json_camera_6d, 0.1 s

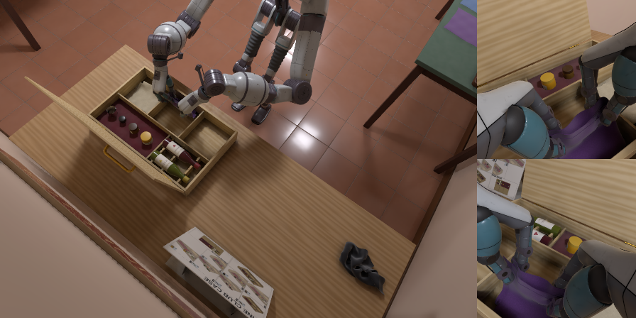R -322 -293 1488, 24 42 87, -45 85 -29, 0, tips 21 44 155, 30 65 156, 6 64 155. L -244 -237 1471, -20 10 97, 74 -64 22, 0, tips 21 -47 154, 30 -67 156, 6 -65 155. Base. Camera 2197, 8 -40 -91
{"right": {"position": [-0.322, -0.293, 1.488], "rotation": [0.860, 0.323, -0.395, -0.449, 0.846, -0.286], "gripper": 0.000, "thumb": [0.021, 0.044, 0.155], "index": [0.030, 0.065, 0.156], "middle": [0.006, 0.064, 0.155]}, "left": {"position": [-0.244, -0.237, 1.471], "rotation": [-0.642, -0.765, -0.055, 0.740, -0.636, 0.219], "gripper": 0.000, "thumb": [0.021, -0.047, 0.154], "index": [0.030, -0.067, 0.156], "middle": [0.006, -0.065, 0.155]}, "base": [0.000, 0.000, 0.000]}

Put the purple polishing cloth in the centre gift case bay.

{"right": {"position": [-0.326, -0.286, 1.489], "rotation": [0.869, 0.308, -0.387, -0.434, 0.851, -0.296], "gripper": 0.001, "thumb": [0.022, 0.064, 0.149], "index": [0.029, 0.052, 0.151], "middle": [0.007, 0.057, 0.152]}, "left": {"position": [-0.248, -0.230, 1.473], "rotation": [-0.639, -0.768, -0.044, 0.745, -0.632, 0.216], "gripper": 0.000, "thumb": [0.022, -0.063, 0.149], "index": [0.029, -0.056, 0.152], "middle": [0.007, -0.059, 0.152]}, "base": [0.000, 0.000, 0.000]}
